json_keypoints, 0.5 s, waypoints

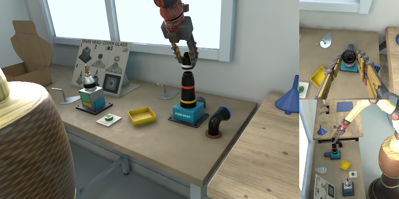R 611 -336 264, 54 -5 -84, -9 -100 0, 44. Base. Camera -232 -583 515, 81 40 -43, 41 -91 -8
{"arm": {"points": [546.9, -330.1, 365.5, 614.2, -304.0, 264.4, 608.3, -367.9, 264.3]}, "base": [0.0, 0.0, 0.000]}

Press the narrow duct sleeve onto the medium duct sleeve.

{"arm": {"points": [549.1, -328.8, 357.6, 615.3, -311.2, 256.2, 610.8, -359.0, 256.4]}, "base": [-0.1, -0.6, 0.000]}
